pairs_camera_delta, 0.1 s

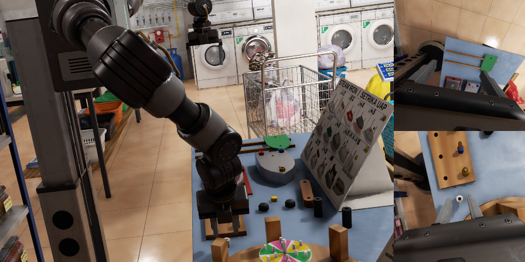R 67 229 1088, 11 75 66, 99 -12 -3, 36. L 35 -254 1746, 11 95 28, 99 -12 -2, 103. Base. Camera 582, -12 -95 -28

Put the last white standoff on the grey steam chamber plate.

R: position x=+1 y=+14 z=+5 | L: position x=+0 y=+0 z=+0 | base forward=+0 left=+0 turn_left=+0.0
